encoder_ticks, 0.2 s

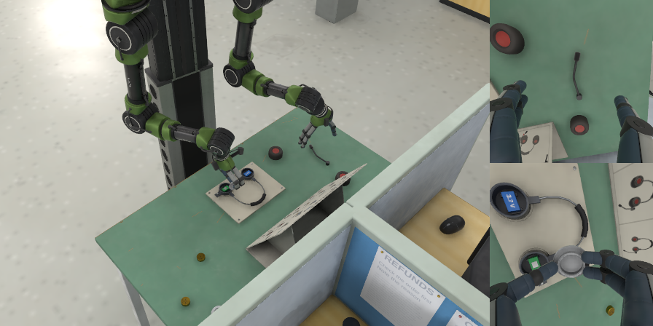R joints -29 -12 114 16 -112 28, 364 -35 936, 39 18 -90, 92 1 40, 31, tips 0 -26 129, 12 21 130, -12 22 130. L joints 15 -17 121 -36 -86 -118, 353 362 963, 0 0 -100, 17 99 0, 126, tips 0 75 145, 12 -74 147, -12 -74 147. Torso joints 767. Base. Camera 1346 -614 2307, -57 36 -74, 53 85 0
1714,1907,3344,2231,772,2367,31,0,-26,129,12,21,130,-12,22,130,2222,1859,3423,1641,1073,702,126,0,75,145,12,-74,147,-12,-74,147,767,0,0,2048

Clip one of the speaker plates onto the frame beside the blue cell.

1662,1946,3293,2432,792,2748,16,0,-20,127,12,17,129,-12,17,128,2223,1859,3423,1641,1073,702,126,0,75,145,12,-74,147,-12,-74,147,767,0,0,2048
